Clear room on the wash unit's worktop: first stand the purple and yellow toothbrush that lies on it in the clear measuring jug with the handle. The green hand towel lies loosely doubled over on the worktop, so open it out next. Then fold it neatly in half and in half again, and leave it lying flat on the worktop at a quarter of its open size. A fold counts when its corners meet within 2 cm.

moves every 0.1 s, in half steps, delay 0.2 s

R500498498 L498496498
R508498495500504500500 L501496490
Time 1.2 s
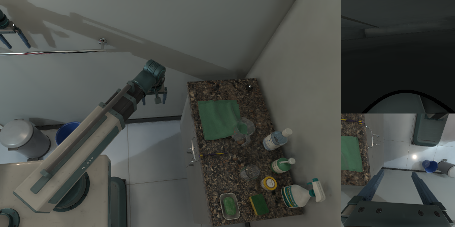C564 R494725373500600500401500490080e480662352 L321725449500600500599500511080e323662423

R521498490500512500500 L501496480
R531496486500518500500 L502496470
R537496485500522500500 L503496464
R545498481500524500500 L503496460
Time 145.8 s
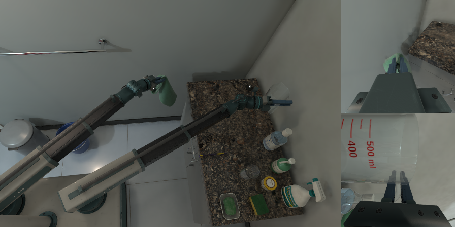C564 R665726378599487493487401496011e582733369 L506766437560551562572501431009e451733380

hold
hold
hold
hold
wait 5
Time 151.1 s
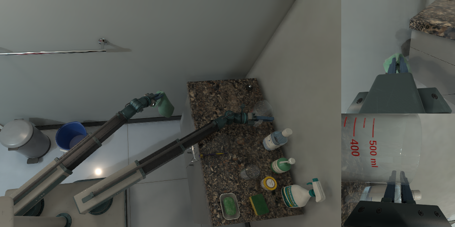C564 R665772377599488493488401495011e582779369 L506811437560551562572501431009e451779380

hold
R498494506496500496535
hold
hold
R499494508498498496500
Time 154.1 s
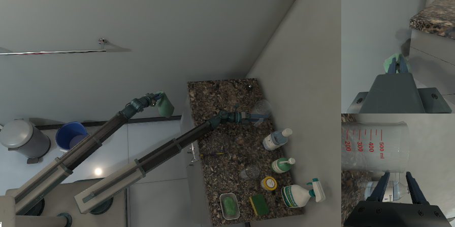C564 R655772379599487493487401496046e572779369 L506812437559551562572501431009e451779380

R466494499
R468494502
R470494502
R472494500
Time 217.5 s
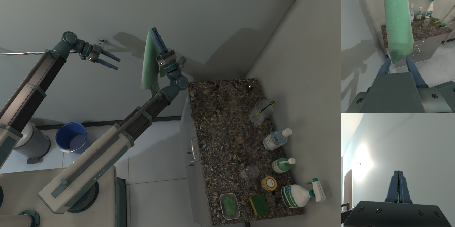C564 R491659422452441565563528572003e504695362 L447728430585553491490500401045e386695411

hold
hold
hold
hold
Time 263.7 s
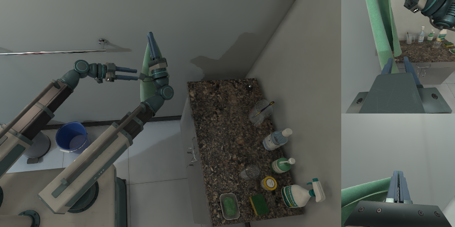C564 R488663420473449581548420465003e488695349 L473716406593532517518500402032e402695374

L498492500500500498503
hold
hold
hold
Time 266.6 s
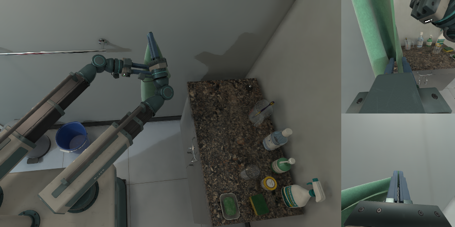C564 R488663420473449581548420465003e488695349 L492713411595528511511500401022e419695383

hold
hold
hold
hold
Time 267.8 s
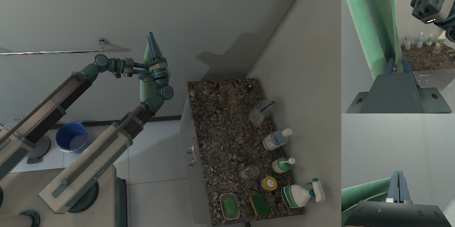C564 R488663420473449581548420465003e488695349 L494713411595529511511500401024e420695383

hold
hold
hold
hold
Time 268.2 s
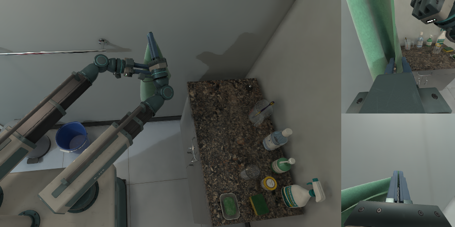C564 R488663420473449581548420465003e488695349 L494713411595529510511500401021e420695383

hold
hold
hold
hold
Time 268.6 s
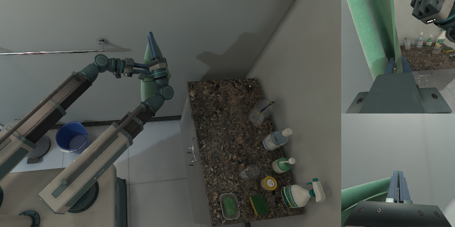C564 R488663420473449581548420465003e488695349 L494713411595529510511500401021e420695383

hold
hold
hold
hold
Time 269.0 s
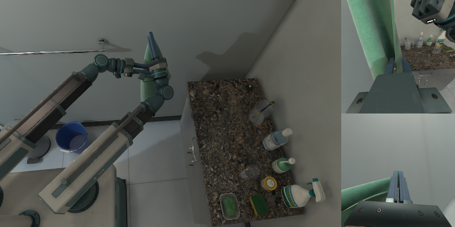C564 R488663420473449581548420465003e488695349 L494713411595529510511500401021e420695383

hold
hold
hold
hold
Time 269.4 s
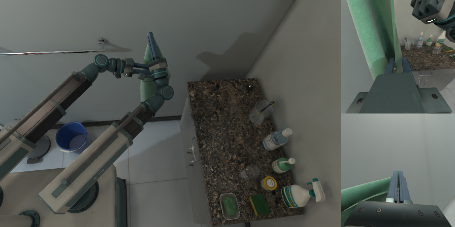C564 R488663420473449581548420465003e488695349 L494713411595529510511500401021e420695383

hold
hold
hold
L498502498500502504500
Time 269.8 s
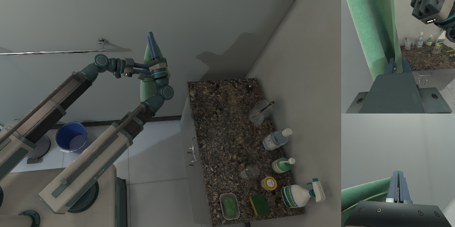C564 R488663420473449581548420465003e488695349 L494713411595529510511500401021e420695383

L500508498500502506500
L500514500499502508500
L502516500499502510500
L502518500499502512500
L502520500499502512497
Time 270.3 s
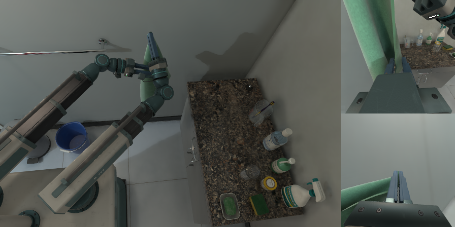C564 R488663420473449581548420465003e488695349 L494716411594532509510500400021e421695384

L502518500499502512500
L502516500499502510500
L502514498499502510496
L500510498499502508509
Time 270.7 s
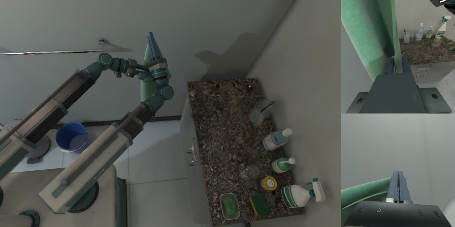C564 R488663420473449581548420465003e488695349 L495721412591540508508500400021e424695386

L500504498
hold
hold
hold
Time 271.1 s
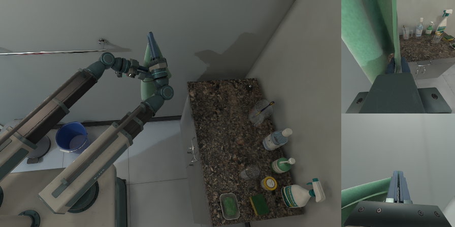C564 R488663420473449581548420465003e488695349 L496723412589545506507500400017e426695387

hold
hold
hold
hold
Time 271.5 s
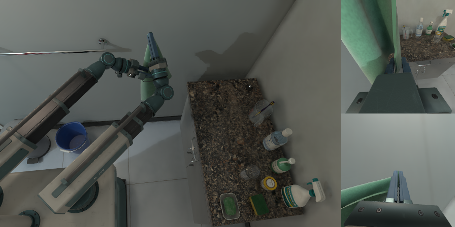C564 R488663420473449581548420465003e488695349 L496724412589545506507500400020e426695387

hold
hold
hold
hold
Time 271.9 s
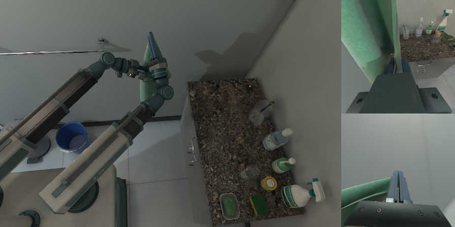C564 R488663420473449581548420465003e488695349 L496724412589545506507500400020e426695387

hold
hold
hold
hold
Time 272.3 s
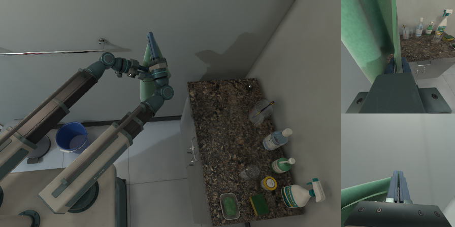C564 R488663420473449581548420465003e488695349 L496724412589545506507500400020e426695387

hold
hold
hold
hold
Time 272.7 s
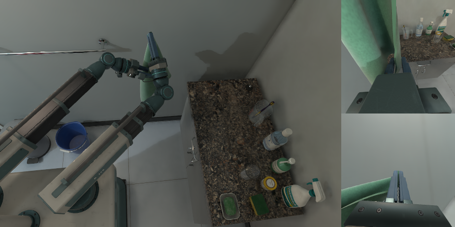C564 R488663420473449581548420465003e488695349 L496724412589545506507500400020e426695387

hold
hold
hold
hold
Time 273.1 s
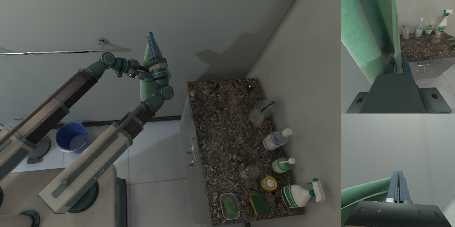C564 R488663420473449581548420465003e488695349 L496724412589545506507500400020e426695387

hold
hold
hold
hold
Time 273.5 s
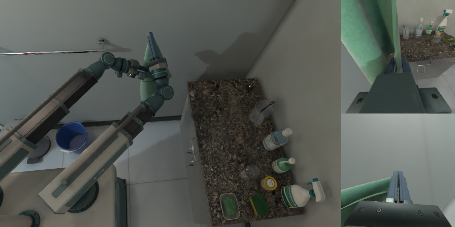C564 R488663420473449581548420465003e488695349 L496724412589545506507500400020e426695387

hold
hold
L498496498502500500494
L498498498502500500490
L500498498500500502490
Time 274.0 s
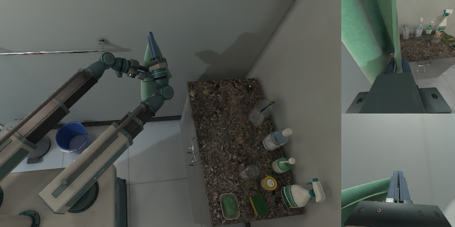C564 R488663420473449581548420465003e488695349 L496724412589545506507500400020e426695387

L500498498500500500490
L500496498500500500495
L500496498500500500495
L498496498500500500495
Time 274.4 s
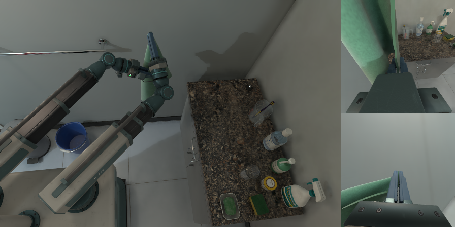C564 R488663420473449581548420465003e488695349 L496724412589545506507500400009e426695387

hold
hold
hold
hold
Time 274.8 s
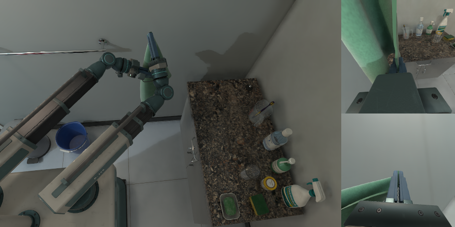C564 R488663420473449581548420465003e488695349 L496724412589545506507500400004e426695388

hold
L498496496500500500490
hold
hold
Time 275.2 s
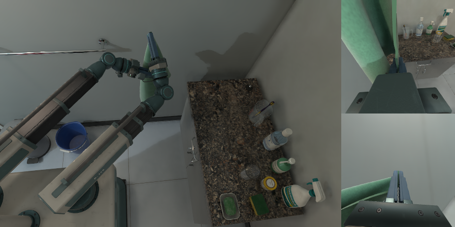C564 R488663420473449581548420465003e488695349 L496724412589545506507500400003e426695388

L498496498
hold
hold
hold
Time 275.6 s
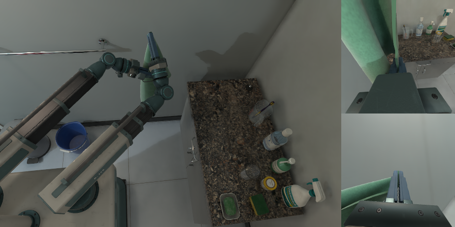C564 R488663420473449581548420465003e488695349 L497724412589545506507500400003e426695387

hold
hold
hold
hold
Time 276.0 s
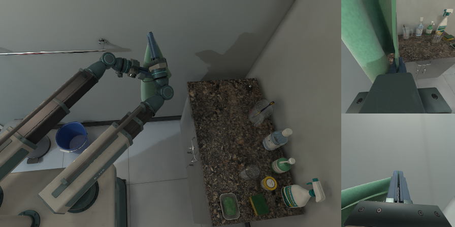C564 R488663420473449581548420465003e488695349 L497724412589545506507500400003e426695387

hold
R504496496500500502500 L492494497
R510498495498500504500 L486492495500500498500
R512500495496500504500 L484488495500500496500
R512500495496500506500 L482486495500500496500
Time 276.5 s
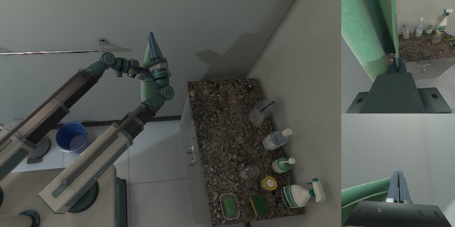C564 R489663420474449582549420466003e488695349 L496724412589545506507500400003e426695387

R514498495497500508500 L480486495500500496500
R516498495497500508500 L480484495500502494500
R518498497495498508500 L480482495501502492500
R518500495495498510500 L480480493501500492500
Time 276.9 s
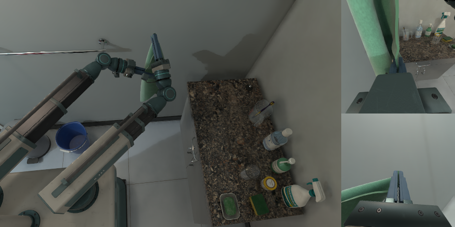C564 R492664419476450583553421468003e490695348 L492722412591542506507500400003e422695386

R519498493495500510500 L479478492501500492500
R517498493495502510500 L476476494503502490500
R516498495495500512500 L476474494503502488500
R519498493495500514500 L479472492501502488500
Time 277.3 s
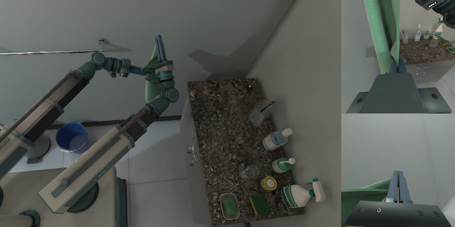C564 R497665419479452585559424471003e493695347 L488718411593536506506500400003e417695386

R521498493497500514500 L479470492501502488500
R521498493497500512500 L478468494501502486500
R521498493497502512500 L476464494501502486500
R521496491497502514500 L477464492501502484500
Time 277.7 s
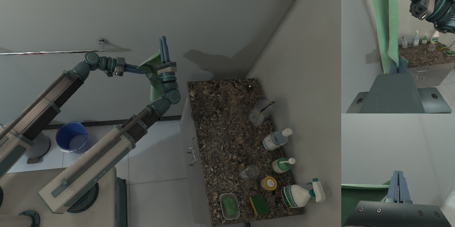C564 R501666418483453586566429474003e494695346 L484713410596527505505500400003e411695385

R519496491497500516500 L477462492501500484500
R519496491497502516500 L477460492501500484500
R517496491499502514500 L477458492501502482500
R517494491499502514500 L476456494499502482500
